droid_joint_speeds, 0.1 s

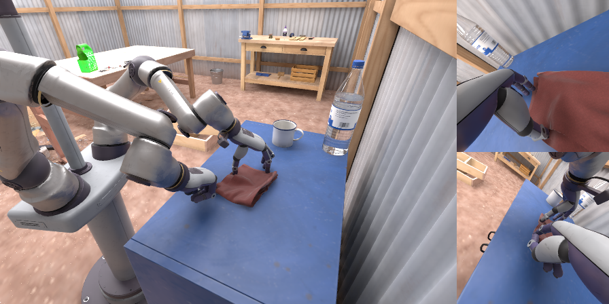R joints 1 27 95 22 39 -77, 520 -221 8, 2 3 -100, 55 84 4, 0, tips 36 86 104, 29 125 133, 5 27 83, -11 25 77. L joints -36 62 66 -59 57 82, 654 -65 17, -2 5 -100, -96 -29 0, 87, tips 17 0 137, 27 -104 139, 5 -103 138, -17 -103 134. Camera 658 -655 463, -11 83 -54, 99 12 -2

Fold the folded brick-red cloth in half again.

[0.00, 0.00, 0.00, 0.00, 0.00, 0.00, 1.00, 0.000, 0.000, 0.000, 0.000, 0.000, 0.000, 0.000, 0.000, 0.000, 0.000, 0.000, 0.000, 0.03, -0.11, 0.21, -0.07, -0.19, 0.01, 0.13, -0.002, -0.020, 0.002, 0.000, 0.000, 0.000, 0.000, 0.000, 0.000, 0.002, 0.021, 0.000]
